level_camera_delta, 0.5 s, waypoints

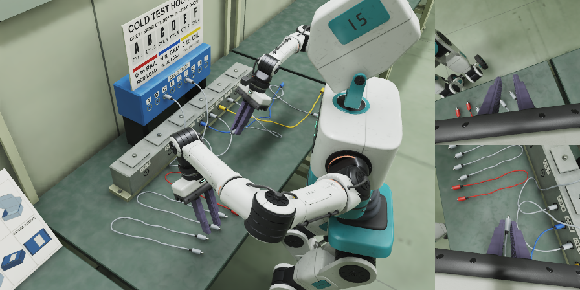R 83 947 1108, -38 89 -24, -54 0 84, 14. L -3 903 656, 26 93 -27, -72 0 -69, 27. Base. Camera 1103, 1 68 73, 100 -1 0

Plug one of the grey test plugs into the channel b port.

R435438516500556501487 L500500500 B500500500
